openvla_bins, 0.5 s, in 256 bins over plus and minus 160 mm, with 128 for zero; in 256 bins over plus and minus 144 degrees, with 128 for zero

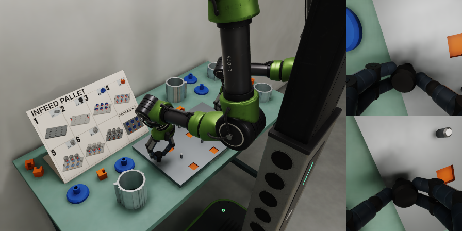R 235 -27 1325, -16 82 54, -84 18 -52, 24, tips 0 -22 145, 12 19 146, -12 19 145. L -57 150 1102, -17 81 56, 90 -10 43, 23, tips 0 21 144, 12 -18 146, -12 -19 146. Base. Camera 864, 0 -78 -62

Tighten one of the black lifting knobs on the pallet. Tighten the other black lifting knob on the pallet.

128 129 127 128 171 162 18 128 128 128 128 128 128 128 128 128 128 129 127 128 171 163 17 128 128 128 128 128 128 128 128 128 128 128 128
